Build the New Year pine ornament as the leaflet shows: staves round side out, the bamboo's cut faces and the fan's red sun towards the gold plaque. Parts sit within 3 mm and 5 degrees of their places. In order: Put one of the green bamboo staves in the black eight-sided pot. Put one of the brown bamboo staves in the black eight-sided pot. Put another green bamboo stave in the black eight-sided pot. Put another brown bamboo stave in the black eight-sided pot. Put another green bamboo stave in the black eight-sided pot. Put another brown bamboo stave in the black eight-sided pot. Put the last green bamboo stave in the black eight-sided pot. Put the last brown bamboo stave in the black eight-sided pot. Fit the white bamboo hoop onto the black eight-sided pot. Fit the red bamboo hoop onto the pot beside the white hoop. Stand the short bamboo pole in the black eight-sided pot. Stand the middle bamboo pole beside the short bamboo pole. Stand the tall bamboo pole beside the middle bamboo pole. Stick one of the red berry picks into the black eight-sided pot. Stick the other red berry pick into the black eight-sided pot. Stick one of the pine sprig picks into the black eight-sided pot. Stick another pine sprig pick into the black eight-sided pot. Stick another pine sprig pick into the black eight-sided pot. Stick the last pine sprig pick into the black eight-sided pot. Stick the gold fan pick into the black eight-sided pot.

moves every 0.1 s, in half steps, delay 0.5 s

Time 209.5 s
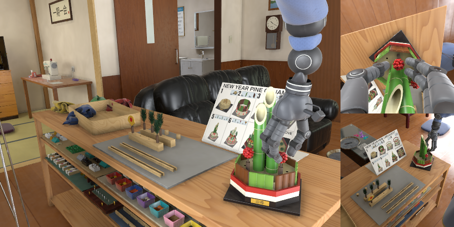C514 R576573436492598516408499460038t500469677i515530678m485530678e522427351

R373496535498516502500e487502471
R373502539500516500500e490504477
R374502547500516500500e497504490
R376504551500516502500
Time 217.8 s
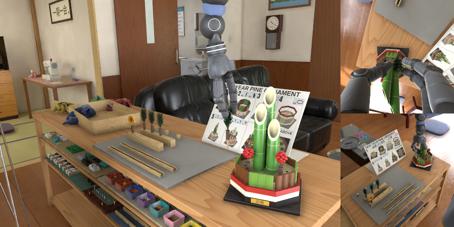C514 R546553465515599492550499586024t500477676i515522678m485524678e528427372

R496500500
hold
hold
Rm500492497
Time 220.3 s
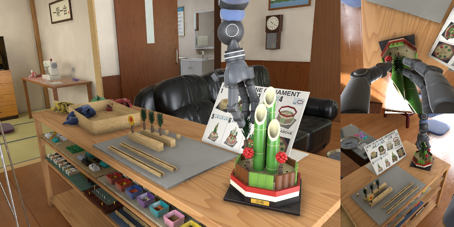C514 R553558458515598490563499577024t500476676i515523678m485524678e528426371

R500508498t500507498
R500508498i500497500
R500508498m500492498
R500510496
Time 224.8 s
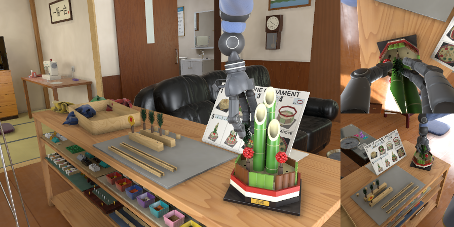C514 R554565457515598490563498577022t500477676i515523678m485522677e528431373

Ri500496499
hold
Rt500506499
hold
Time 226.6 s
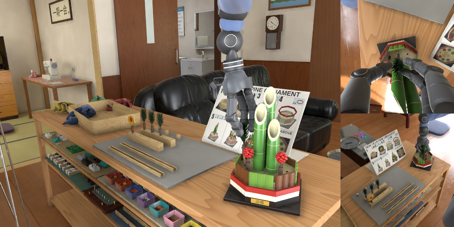C514 R553566458515599491563497577023t500477676i515523678m485522678e528430372

hold
hold
R498504500
R500512498
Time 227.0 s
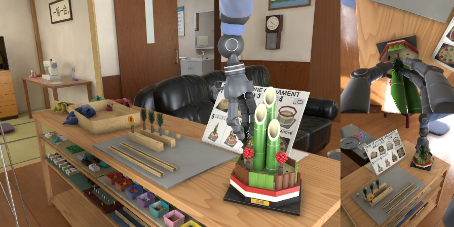C514 R554568457515599491564497577023t500477676i515523678m485522678e528431372

R498516498
R498518500
R498518502
R496516500
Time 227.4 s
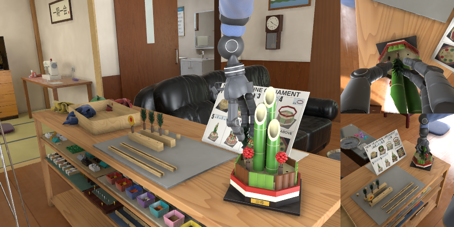C514 R553569458515599492563497577023t500477676i515523678m485522678e528432372

R496508498
R496502498t500504499i500497499m500496499
Rt500501500i500499500m500499500
Rt500499500i500501500m500501500
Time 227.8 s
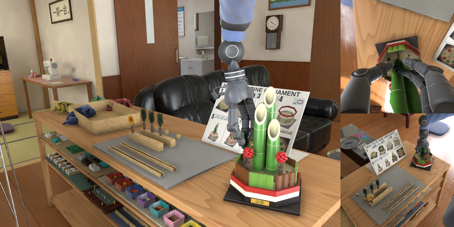C514 R554573457515599491563497577023t500477676i515523678m485522678e528434373

Rt500497500i500502500m500502500
Rt500497500i500504500m500504500
Rt500496500i500505500m500505500
Rt500494500i500505500m500505500
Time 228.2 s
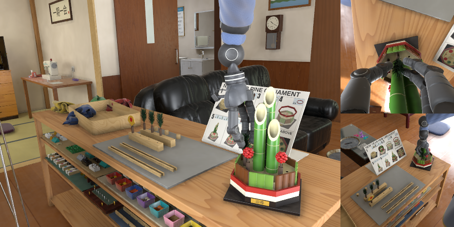C514 R554574457515599492563497577023t500477676i515524678m485523678e527434373

Ri500503500m500504500
hold
hold
hold
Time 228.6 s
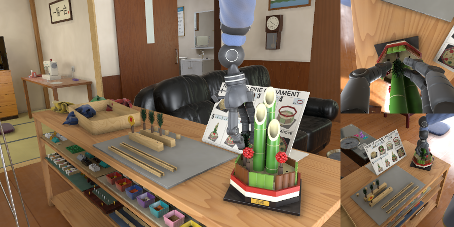C514 R554575457515599492563497577030t500474676i515527678m485526678e527435373

hold
R498472500
R494446503t500497500i500503500m500503500e501474486
R481426518500498500500
R465424537m500502500
R446448569498494500500
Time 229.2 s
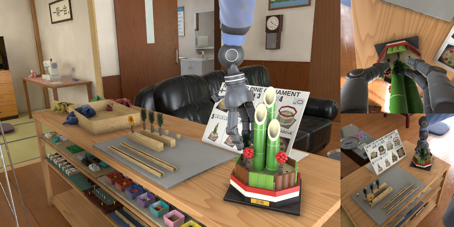C514 R554575457515599492563497577038t500469676i515530678m485530678e527435373

R432482598498490502500e512502587
R424502613498490502500e511508607
R424502615498490500500e507512608
R421504611498488500500e503516604
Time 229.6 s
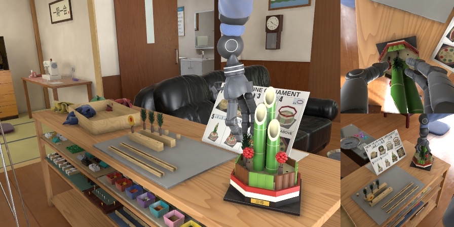C514 R552566459515599492563497578042t500467676i515532678m485532678e528430371

R424500613500488500500e498506613
R424500613500490500500e494482619
R424500613500490500500e488486619
R425500611500488500500e482500614
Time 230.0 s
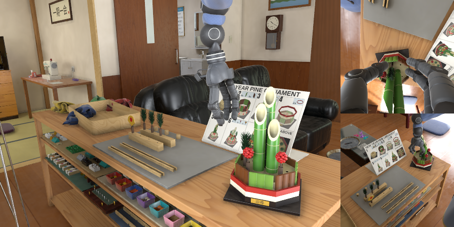C514 R538560479515599492558498581044t500466676i515533678m485532678e530430393

R423502611498488500500e477512608
R425500611500490500500e471512609
R425502611500490500500e467512605
R423500611500488500500e461514606
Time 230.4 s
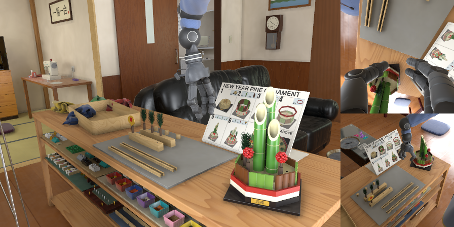C514 R522561503516598492551498586044t500466676i515533678m485532678e528428420

R423500611500488500500e457514602
R423500611500490500500e451514603
R427504607500490500500e448510597
R436512594500490500500e446492593
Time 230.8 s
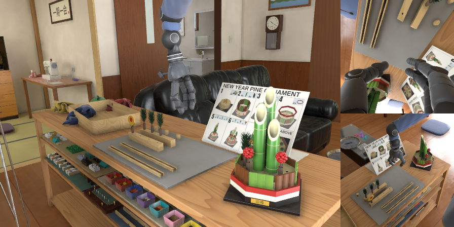C514 R509562523516598493545499589044t500466676i515533678m485532678e524429439

R448520573500492500500e451490579
R468524545e471504541
R485528517502498500500e489518513
R498518502
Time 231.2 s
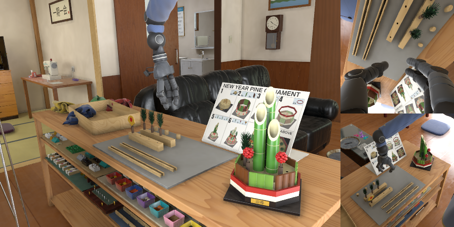C514 R493562547516598493538500593044t500466676i515533678m485532678e514432463

R498506500
hold
hold
hold
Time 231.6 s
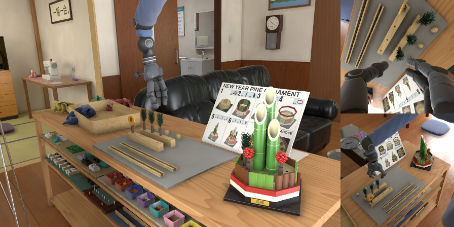C514 R482566563516598493533501594044t500466676i515533678m485532678e503431481

hold
hold
hold
hold
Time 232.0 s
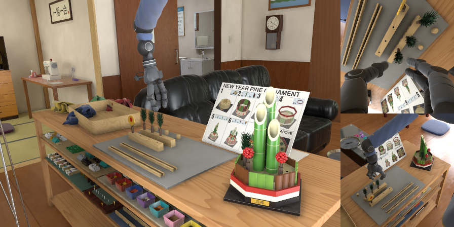C514 R482569563516598494532500595044t500466676i515533678m485532678e502433481

R498500498
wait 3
R498514500
R498530500
R498542500
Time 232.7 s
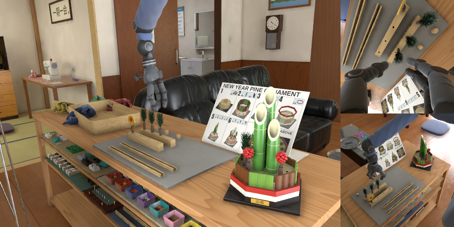C514 R482569563516598494532500595044t500466676i515533678m485532678e502433481

R498540502
R496534500
R498522500502500498500
R498510498
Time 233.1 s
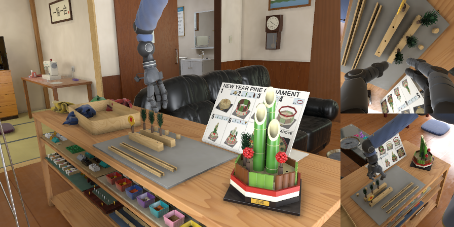C514 R482571563516599494532501595044t500466676i515533678m485532678e502434481

hold
hold
Rt500504500i500496500m500495500
Rt500511500i500489500m500489500
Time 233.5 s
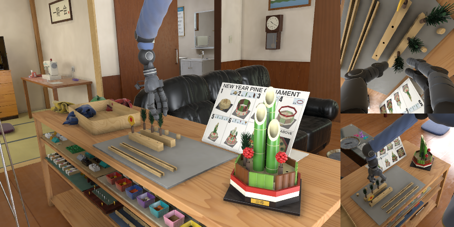C514 R482580563516598494532500595044t500466676i515533678m485532678e500441482

Rt500505499i500496499m500496499
Rt500502500i500498500m500497500
Rt500501500i500499500m500499500
Rt500509498i500493499m500492498
